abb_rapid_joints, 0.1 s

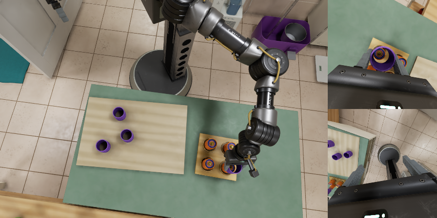R joints 134 -9 -108 86 -67 45 -173, 453 60 428, 0 0 -100, 0 -100 0, 110. L joints 103 128 -103 78 -63 -14 -75, 54 861 139, 15 36 -92, 93 -37 0, 57. Torso joints 875. Camera 363 748 1101, -14 -25 -96, -91 41 3
T_ROB_R: MoveAbsJ [134.5,-9.1,-107.8,85.9,-67.0,45.5,-172.6], vmax, fine, tool0;
T_ROB_R: g_MoveTo 110.0;
T_ROB_L: MoveAbsJ [103.4,128.1,-103.5,78.3,-63.4,-14.0,-75.1], vmax, fine, tool0;
T_ROB_L: g_MoveTo 56.5;
Set_torso [874.8];

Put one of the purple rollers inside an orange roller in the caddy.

T_ROB_L: MoveAbsJ [103.2,127.9,-103.4,77.9,-63.5,-14.8,-73.5], vmax, fine, tool0;
T_ROB_L: g_MoveTo 46.8;
